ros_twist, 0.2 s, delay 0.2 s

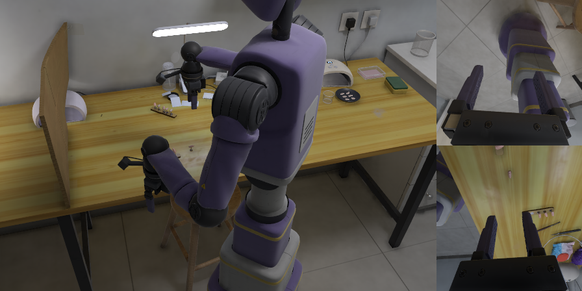R 362 -200 209, 0 0 -100, 72 -69 0, 34. L 254 151 138, 0 0 -100, 0 -100 0, 68. Camera -242 783 995, 35 -68 -64, -88 -48 3

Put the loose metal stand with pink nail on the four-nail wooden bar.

right_twist: {linear: {x: -0.002, y: 0.003, z: -0.088}, angular: {x: 0.00, y: 0.00, z: 0.00}}
right_gripper: {position: 0.034}
left_twist: {linear: {x: 0.000, y: -0.004, z: -0.086}, angular: {x: 0.00, y: 0.00, z: 0.00}}
left_gripper: {position: 0.068}
